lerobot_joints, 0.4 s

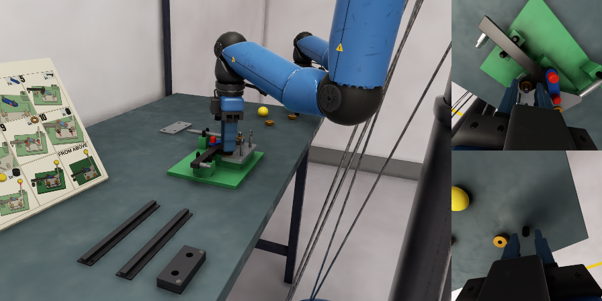R joints 51 8 89 0 -97 -36, 337 -534 50, 0 0 -100, -26 -97 0, 30. L joints -30 -4 108 0 -103 64, 365 53 73, 1 0 -100, 57 -82 0, 32. Torso joints 819. Base. Camera 36 795 379, 38 -85 -37, -91 -42 3
{"right_j1.pos": 51.2, "right_j2.pos": 8.4, "right_j3.pos": 89.0, "right_j4.pos": 0.1, "right_j5.pos": -97.5, "right_j6.pos": -36.2, "right_grip.pos": 31, "left_j1.pos": -29.8, "left_j2.pos": -4.3, "left_j3.pos": 107.7, "left_j4.pos": -0.2, "left_j5.pos": -103.2, "left_j6.pos": 64.4, "left_grip.pos": 34, "t1.pos": 818.7, "forward.pos": 0.0, "left.pos": 0.0, "turn_left.pos": 0.0}

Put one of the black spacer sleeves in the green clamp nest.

{"right_j1.pos": 51.1, "right_j2.pos": 8.0, "right_j3.pos": 88.3, "right_j4.pos": 0.1, "right_j5.pos": -96.3, "right_j6.pos": -36.2, "right_grip.pos": 31, "left_j1.pos": -29.9, "left_j2.pos": -4.2, "left_j3.pos": 109.5, "left_j4.pos": -0.3, "left_j5.pos": -105.2, "left_j6.pos": 64.4, "left_grip.pos": 34, "t1.pos": 818.7, "forward.pos": -0.1, "left.pos": 0.0, "turn_left.pos": 0.0}
